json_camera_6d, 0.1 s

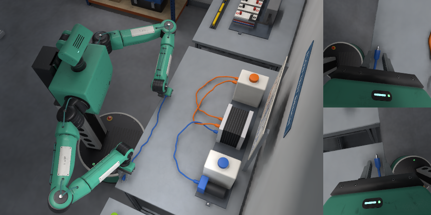R -208 380 1574, -10 77 63, -91 -33 25, 32. L 30 -91 1828, 22 15 96, 91 32 -26, 32. Base. Camera 1564, -7 -50 -86
{"right": {"position": [-0.208, 0.380, 1.574], "rotation": [-0.399, 0.546, -0.736, -0.911, -0.326, 0.252], "gripper": 0.032}, "left": {"position": [0.030, -0.091, 1.828], "rotation": [0.350, -0.934, 0.067, 0.910, 0.322, -0.259], "gripper": 0.032}, "base": [0.000, 0.000, 0.000]}

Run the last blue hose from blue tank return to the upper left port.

{"right": {"position": [-0.208, 0.385, 1.585], "rotation": [-0.400, 0.547, -0.735, -0.911, -0.324, 0.254], "gripper": 0.032}, "left": {"position": [0.030, -0.084, 1.838], "rotation": [0.351, -0.934, 0.068, 0.910, 0.323, -0.260], "gripper": 0.032}, "base": [0.000, 0.000, 0.000]}
